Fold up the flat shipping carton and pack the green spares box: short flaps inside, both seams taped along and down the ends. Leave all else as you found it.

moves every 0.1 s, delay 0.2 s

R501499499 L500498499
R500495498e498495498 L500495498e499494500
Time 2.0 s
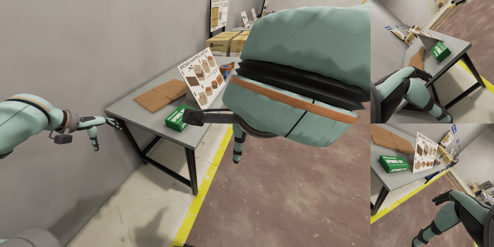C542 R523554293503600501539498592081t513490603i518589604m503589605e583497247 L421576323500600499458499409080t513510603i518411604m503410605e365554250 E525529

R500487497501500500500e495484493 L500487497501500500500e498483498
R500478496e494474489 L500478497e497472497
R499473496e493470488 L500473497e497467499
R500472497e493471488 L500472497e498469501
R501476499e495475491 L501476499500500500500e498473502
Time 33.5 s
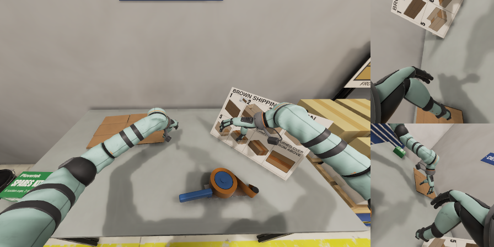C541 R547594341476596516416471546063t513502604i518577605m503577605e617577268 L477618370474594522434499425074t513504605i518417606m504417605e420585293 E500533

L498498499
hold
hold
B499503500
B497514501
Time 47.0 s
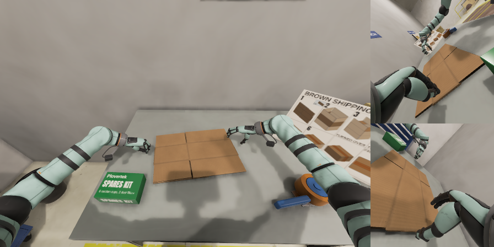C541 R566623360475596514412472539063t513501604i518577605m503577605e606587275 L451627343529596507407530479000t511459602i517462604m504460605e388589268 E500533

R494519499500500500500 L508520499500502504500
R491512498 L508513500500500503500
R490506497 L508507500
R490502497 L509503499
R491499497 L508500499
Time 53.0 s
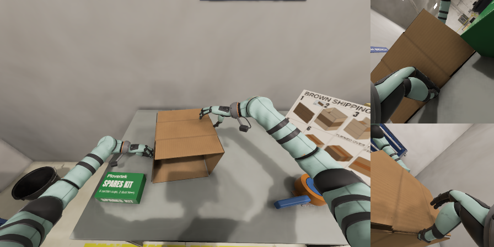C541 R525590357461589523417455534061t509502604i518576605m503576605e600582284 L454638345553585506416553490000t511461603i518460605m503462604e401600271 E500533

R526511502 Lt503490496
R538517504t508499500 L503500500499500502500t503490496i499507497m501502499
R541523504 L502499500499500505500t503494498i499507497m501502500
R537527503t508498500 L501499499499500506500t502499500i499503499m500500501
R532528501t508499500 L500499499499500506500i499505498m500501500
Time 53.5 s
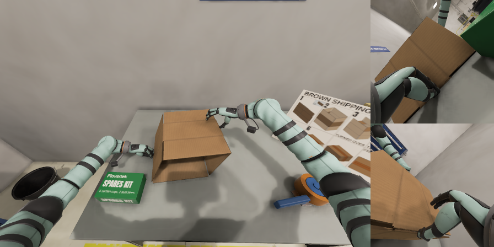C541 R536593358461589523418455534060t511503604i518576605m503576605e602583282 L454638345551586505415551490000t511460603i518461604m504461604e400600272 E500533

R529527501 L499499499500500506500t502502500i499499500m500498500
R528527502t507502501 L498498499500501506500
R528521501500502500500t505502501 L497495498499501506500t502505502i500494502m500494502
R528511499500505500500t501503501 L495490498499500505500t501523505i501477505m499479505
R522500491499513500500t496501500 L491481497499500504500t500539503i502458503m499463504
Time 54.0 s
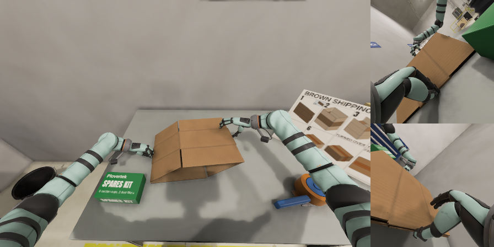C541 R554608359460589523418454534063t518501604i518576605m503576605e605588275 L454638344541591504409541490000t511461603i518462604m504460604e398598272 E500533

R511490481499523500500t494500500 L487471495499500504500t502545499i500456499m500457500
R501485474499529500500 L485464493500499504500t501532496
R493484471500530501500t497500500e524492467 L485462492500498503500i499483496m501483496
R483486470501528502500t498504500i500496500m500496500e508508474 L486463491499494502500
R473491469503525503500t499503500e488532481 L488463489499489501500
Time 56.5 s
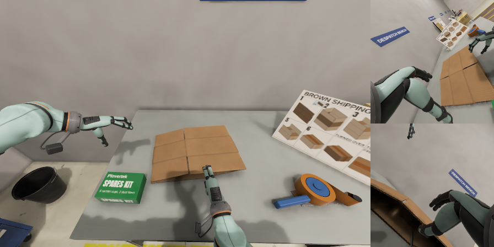C541 R520622309492561579491420560047t513510605i518570605m503569605e583625215 L438581327525595517423530443080t512511603i518411604m504410605e367555249 E500533

R501499500
R499505508503501500500
R497512519505502500500
R497510524504501500500
R498506524
R498503524e495502522
R498502523500500501500e495501522
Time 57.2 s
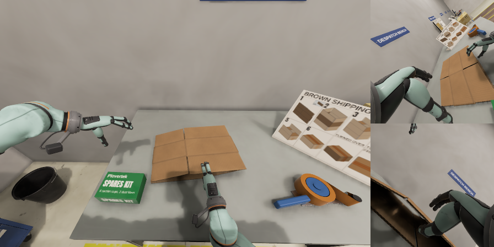C541 R519626317494556582492417556047t513510605i518570605m503569605e580626220 L438581327525595517423530443080t512511603i518411604m504410605e367555249 E500533

R500501514e496501514
R501499504e499501505
Re500500502
Rt500499500i500499500m500498500
Ri500495500m500495500
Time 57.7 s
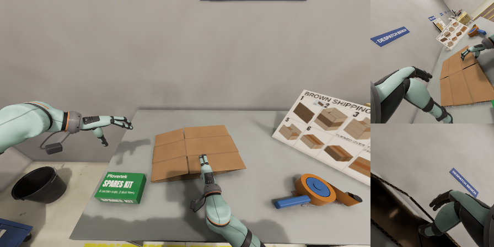C541 R518627326493556583493417556048t513509605i518570605m503569605e578627228 L438581327525595517423530443080t512511603i518411604m504410605e367555249 E500533

Rm500495500
Rt500499500i500495500m500495500
Rt500498500i500495500m500495500
Ri500495500m500495500
Ri500494500m500495500
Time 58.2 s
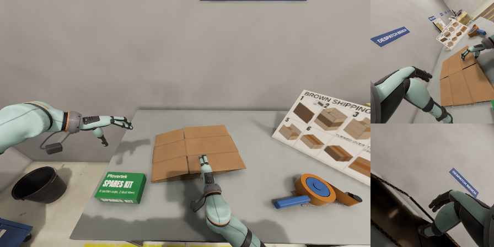C541 R518627326493556583493417556043t512509605i518565606m504564605e578627228 L438581327525595517423530443080t512511603i518411604m504410605e367555249 E500533

Ri500494500m500495500
Rt500499500i500494500m500495500
Ri500494500m500495500
Ri500494500m500495500
Ri500494500m500495500
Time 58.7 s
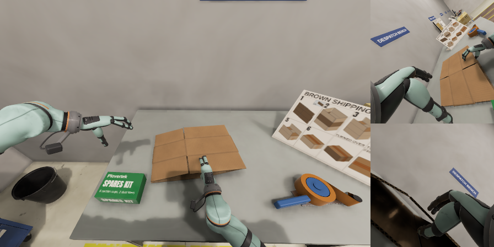C541 R518627326493556583493417556037t512507605i518557606m504557605e578627228 L438581327525595517423530443080t512511603i518411604m504410605e367555249 E500533

Ri500494500m500495500
Ri500494500m500495500
Ri500494500m500494500
Ri500493500m500494500
Ri500498499m500494499
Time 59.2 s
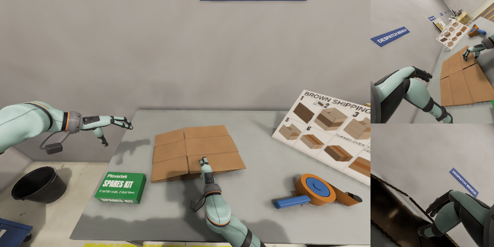C541 R518627326493556583493417556030t512506605i518548606m504550606e578627228 L438581327525595517423530443080t512511603i518411604m504410605e367555249 E500533

Rt501510499i499492497m500497498
Rt502524496i499486493m500495496
Rt503535491i498481489m500493495
Rt502530492i499483489m501493496
Rt502524492i498478486m501489496
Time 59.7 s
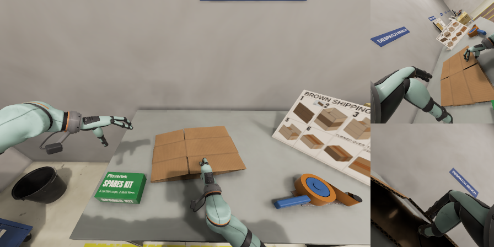C541 R518627326493556583493417555016t513513604i516540605m504543604e578627228 L438581327525595517423530443080t512511603i518411604m504410605e367555249 E500533

Rt501519494i497477486m501488497
Rt501520493m501488496
R500499499t501522492i497480487m501489495e511496514
Rt501524491i497482488e527488536
Re533480549
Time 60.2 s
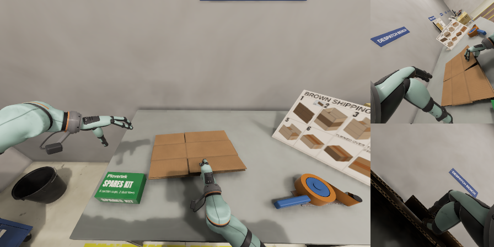C541 R518627326494555583493417555000t513524603i517535603m504536603e578627228 L438581327525595517423530443080t512511603i518411604m504410605e367555249 E500533

Re529475553
Ri497483489m501490493e522472554
Re515469553
Re508467552
Ri497484490m501489492e502465549
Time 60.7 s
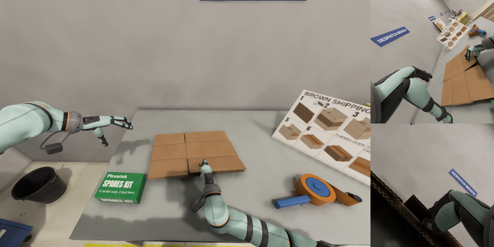C541 R518627326493555583493416554000t513524603i517535603m504536604e593616252 L438581327525595517423530443080t512511603i518411604m504410605e367555249 E500533

Re496465546
R501491501495501500500e496465540
R501471505487501499500e503466529
R500455507480500498500i497485491m501488492e508467520
R500449506479500498500e507470516
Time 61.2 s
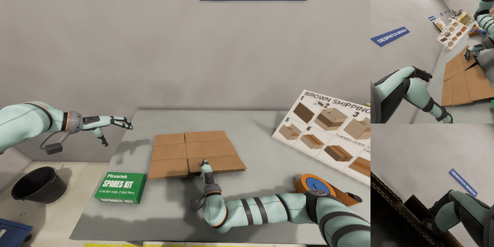C541 R518626326494556583493417556000t513524603i517534603m504535603e594597277 L438581327525595517423530443080t512511603i518411604m504410605e367555248 E500533

R500448507480500498500e503471516
R500448510481500498500i498487492m501489491e499469518
R499447512482500499500e495466520
R497448512483500499500e491464520
R495449512484501499500e486462520
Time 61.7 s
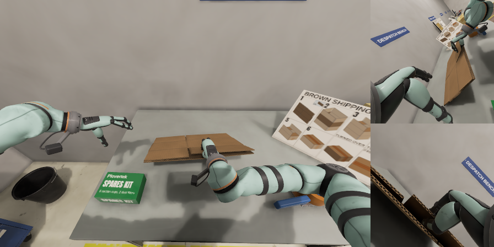C541 R518600331497582558490442581000t513523603i517533602m504534602e597580287 L438581327525595517423530443080t512511603i518411604m504410605e367555248 E500533

R493449510485502499500e482460520
R491450509487503499500t501525490i498489493e479458518
R488451509488503499500
R487452508489504500500
R488453508489504500500
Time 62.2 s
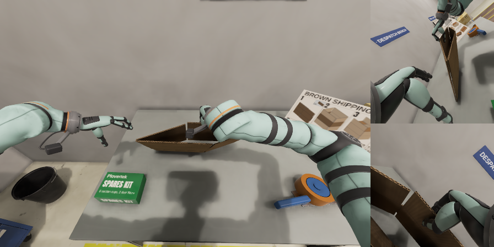C541 R515573336500595532492468594000t513523603i517534602m504532601e589558298 L438581327525595517423530443080t512511603i518411604m504410605e367555248 E500533

R490460506491503500500i498490494m501490493
R496478502496502500500
R500493499
hold
hold
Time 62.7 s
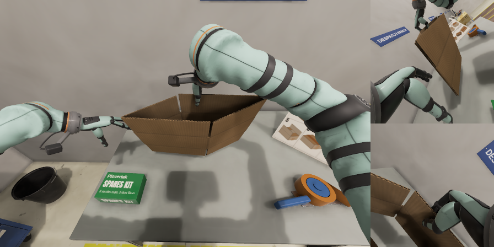C541 R509552340502599515498485599000t513523603i517534602m504532601e579538301 L438581327525595517423530443080t512511603i518411604m504410605e367555248 E500533

Rm501490492
hold
Ri498491495 B497493504
B490480513
R506497497500500501500 B483468521
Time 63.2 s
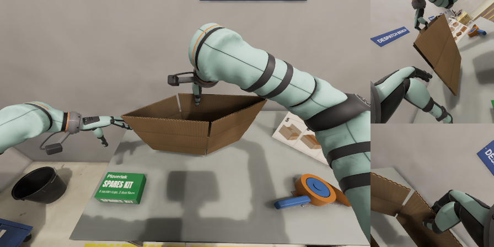C541 R509552340502599516498484599000t513523603i517534602m504532601e578538301 L438581327525595517423530443080t512511603i518411604m504410605e367555248 E500533

Rt500525490m501489491 B480461525
B481462525
B485470520
Ri498492495 B492484511
B496491508
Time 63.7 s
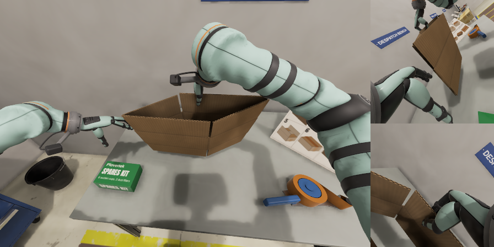C541 R510551340501599516498484599000t513523603i517534602m504532601e578538302 L439580327525595518423530444080t512511603i518411604m504410605e366555249 E500533

B494485516
R499498498i498493496m502488490 B489472530
B484460542
B481451550
B480447554
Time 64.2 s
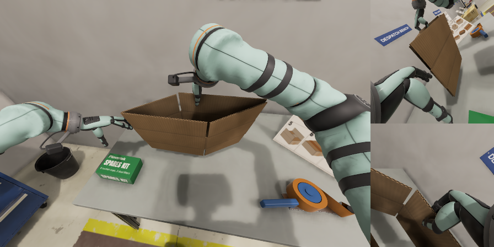C541 R510553339503599515497485599000t513523603i517534602m504532601e583537299 L439582326526595516424531443080t512511603i518411604m504410605e371554246 E500533

Ri498493497 B481448553
B483453549
B486462540
Rt499526490i498492496 B490474527
B495488513
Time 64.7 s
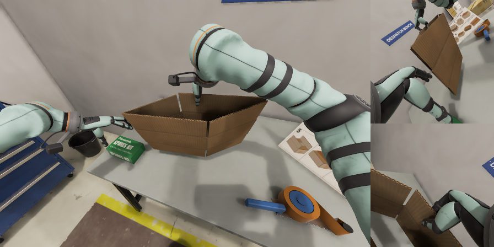C541 R509552341501599516498484599000t513523603i518534603m504532601e577538303 L438580328525595517423530443080t512511603i518411604m504410605e366555250 E500533

hold
hold
Rm502488489
hold
hold
